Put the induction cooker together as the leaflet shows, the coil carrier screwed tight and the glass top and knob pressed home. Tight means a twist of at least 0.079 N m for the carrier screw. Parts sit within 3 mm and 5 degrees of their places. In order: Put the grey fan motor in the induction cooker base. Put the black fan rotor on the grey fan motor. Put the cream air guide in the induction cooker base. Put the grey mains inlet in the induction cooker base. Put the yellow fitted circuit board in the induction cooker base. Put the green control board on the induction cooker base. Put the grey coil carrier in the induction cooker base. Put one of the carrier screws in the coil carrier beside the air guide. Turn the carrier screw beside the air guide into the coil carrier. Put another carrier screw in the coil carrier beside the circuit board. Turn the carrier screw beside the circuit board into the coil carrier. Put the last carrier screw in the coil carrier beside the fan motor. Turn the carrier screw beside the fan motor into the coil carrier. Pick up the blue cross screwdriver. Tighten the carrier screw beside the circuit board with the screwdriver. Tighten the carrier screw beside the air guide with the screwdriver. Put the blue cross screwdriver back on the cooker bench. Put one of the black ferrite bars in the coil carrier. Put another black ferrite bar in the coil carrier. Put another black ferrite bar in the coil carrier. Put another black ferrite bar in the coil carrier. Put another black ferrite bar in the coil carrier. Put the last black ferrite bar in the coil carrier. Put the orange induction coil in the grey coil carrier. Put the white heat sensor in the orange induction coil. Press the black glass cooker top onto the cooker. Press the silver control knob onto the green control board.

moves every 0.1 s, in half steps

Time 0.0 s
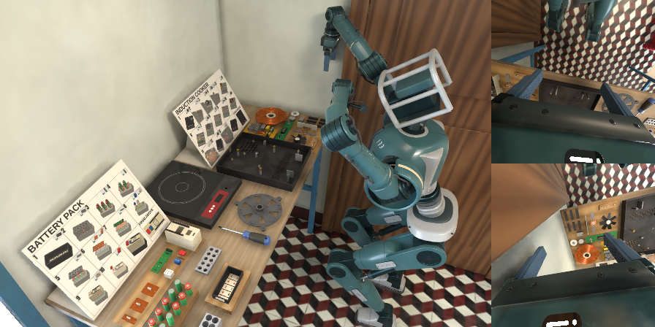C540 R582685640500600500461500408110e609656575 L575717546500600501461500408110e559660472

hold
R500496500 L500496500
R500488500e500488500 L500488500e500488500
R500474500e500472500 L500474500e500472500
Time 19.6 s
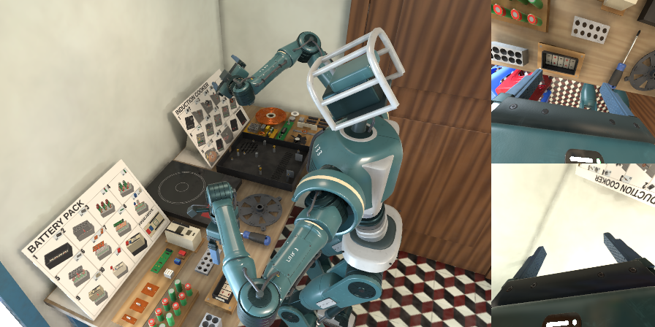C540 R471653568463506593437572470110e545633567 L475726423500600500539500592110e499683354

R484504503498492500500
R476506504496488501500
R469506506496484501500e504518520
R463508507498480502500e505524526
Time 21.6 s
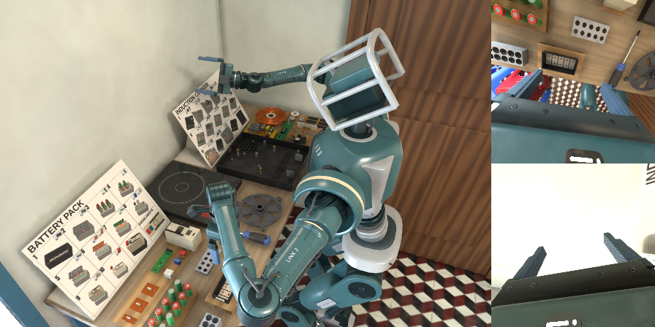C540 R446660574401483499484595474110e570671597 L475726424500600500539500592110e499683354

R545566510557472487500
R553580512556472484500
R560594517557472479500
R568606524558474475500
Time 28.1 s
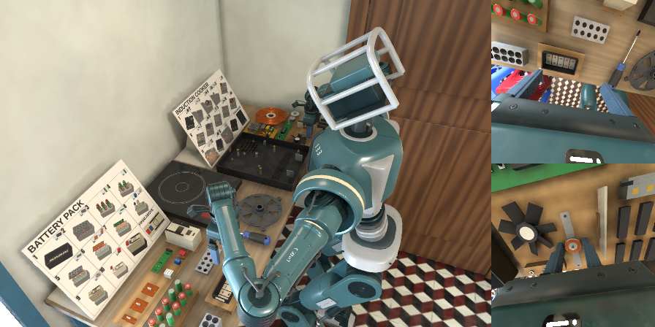C540 R562764618500600500535500594034e624675592 L475726423500600500539500592110e499683354

R500500500500500500466
hold
hold
hold
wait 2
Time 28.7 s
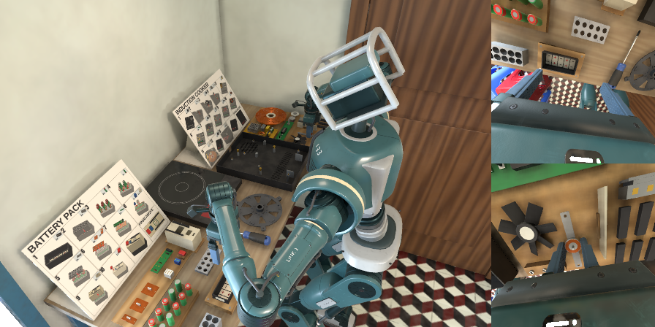C540 R562764618500600499535500594028e624675592 L475726423500600500539500592110e499683354

R500482500 L500502500500500500470
R500464500
R498446498 L502502498
R495436497500504500500
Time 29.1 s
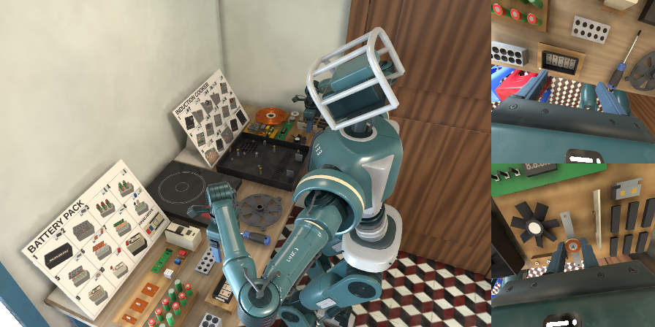C540 R562755618500600500536500593028e626673590 L475726423500600500539500592087e500683354

R478440492500514500500 L500500500
R459452487500526500500
R433474478500542500500
R413492471500556500500
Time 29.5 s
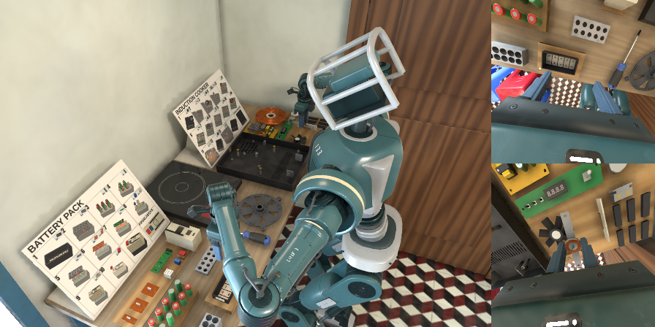C540 R551747614500600500558500582028e623674592 L475726423500600500539500592080e500683354

R400500468500562500500
R396502466500566500500
R396500466500566502500
R396500466500566502500
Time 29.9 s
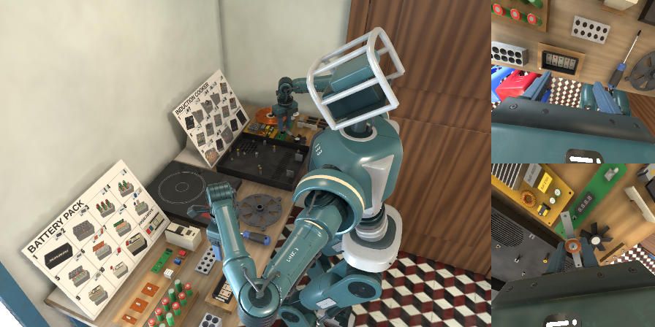C540 R529747607500600500589500545028e606684598 L475726423500600500539500592080e499683354

R396500466500568500500
R396500466500568500500
R396500466500566502500
R398500468500566502500
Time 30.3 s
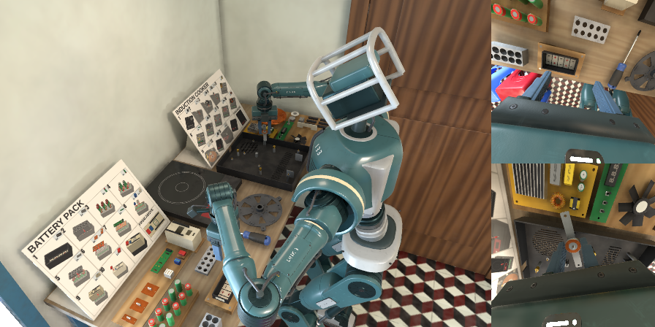C540 R506747599500600500600500496028e584692598 L475726423500600500539500592080e499683354

R407504470500560500500
R420514474500552500500
R444534482500536502500
R468552490500520502500
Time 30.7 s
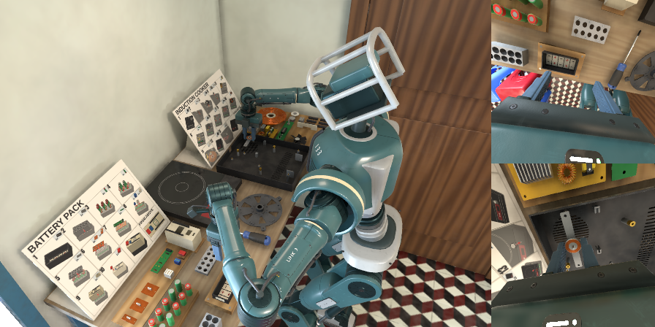C540 R491752594500600499593500463028e567697594 L475726423500600500539500592080e499683354

R487550496500508500500
R498536500
R502518500
R502506500
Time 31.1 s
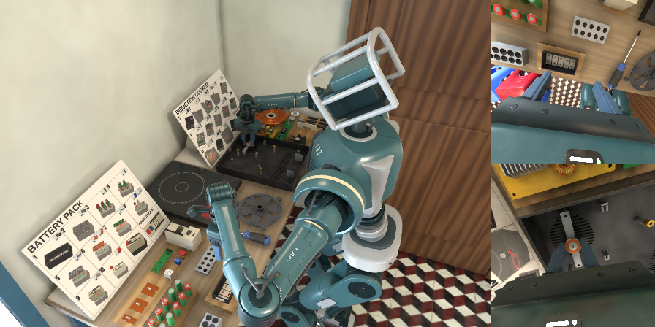C540 R490759594500600499592499461028e565700592 L475726423500600500539500592080e499683354

hold
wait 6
R501508506502502500500
R501514508
R501516506
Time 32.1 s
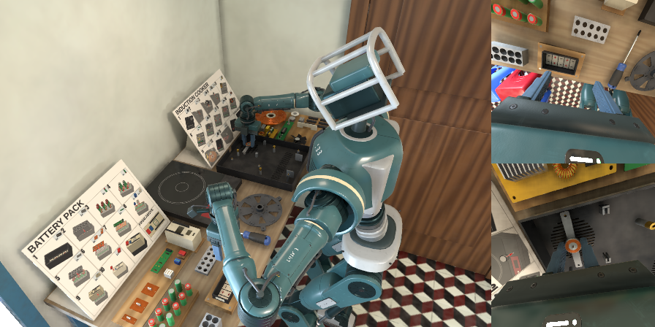C540 R490760595500600500592500460028e565701592 L475726423500600500539500592080e500683354

R500514502
hold
R500504500
hold
hold
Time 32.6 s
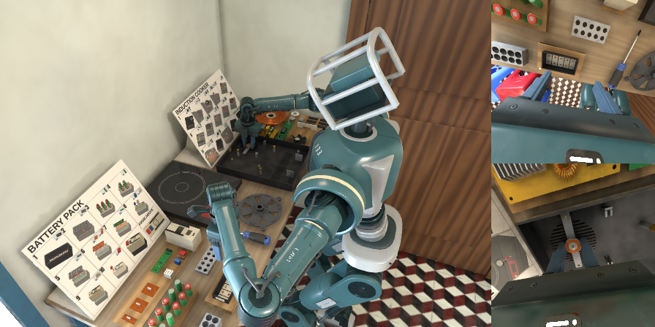C540 R490762595500600500592500460028e565701592 L475726423500600500539500592080e500683354

R500502500500500500515
R500502500500500500509
hold
hold
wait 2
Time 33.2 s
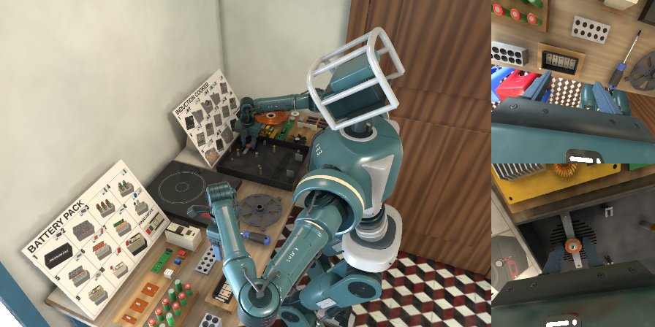C540 R490762595500600500592500460037e565701592 L475726423500600500539500592080e500683354

R500484500
R500466500
R504448501500498500500
R513440502500496500540
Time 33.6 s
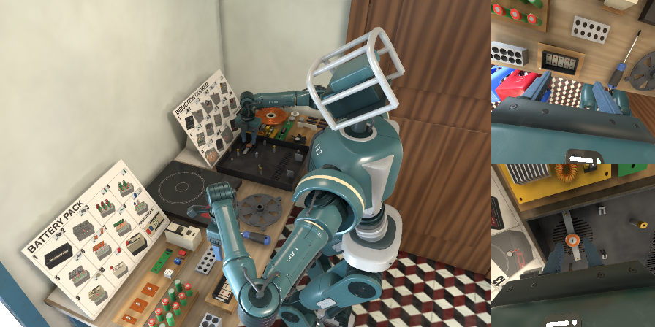C540 R491754595500600500592500461038e566699593 L475726423500600500539500592080e500683354

R532448506500490500540
R555466510500482500540
R578484516498474500540
R593496521498470500538
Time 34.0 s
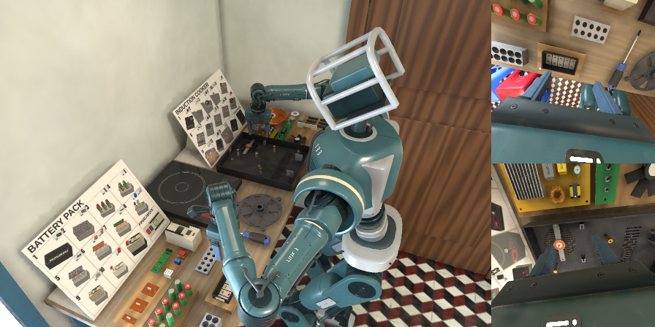C540 R505747598500600500597500476074e578695597 L475726423500600500539500592080e500683354

R600502522500468498500
R601502520500466498500
R602500522500466500500
R602500522498466500500
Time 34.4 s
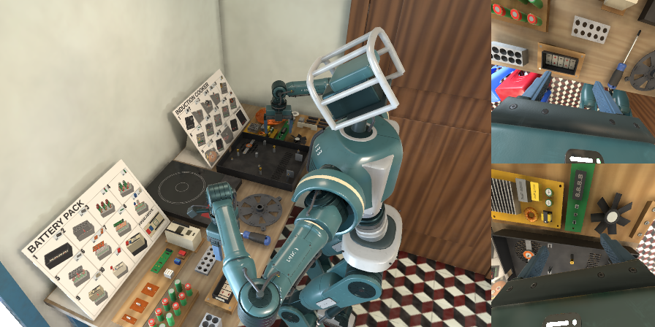C540 R527748603500600501600500501099e600688598 L475726423500600500539500592080e500683354

R597502521498468498500
R591506520500470498500
R572520517500476500500
R551536513500484500500
